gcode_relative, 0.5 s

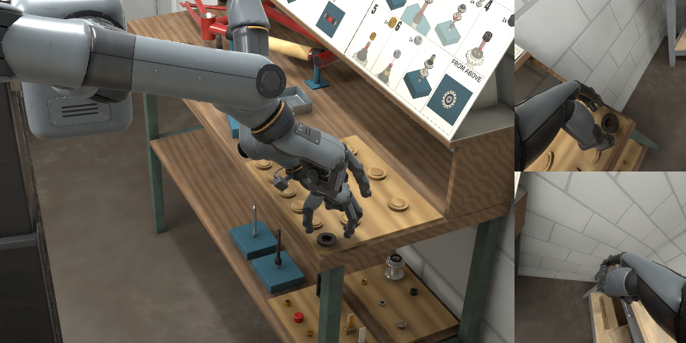R 378 -389 363, 9 -3 -100, 94 -34 9, 0, tips 35 77 95, 30 110 121, 6 40 65, -13 38 60. L 501 -71 45, -1 1 -100, -96 27 1, 58, tips 17 -9 124, 27 -84 125, 6 -84 125, -13 -40 67. Base. Camera 53 -1368 1094, 19 81 -56, 97 -22 0

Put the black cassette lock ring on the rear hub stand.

T2 G91 G1 X-0.1 Y-3.6 Z-3.2 A-0.2 B-0.1 C0.2 S58.0
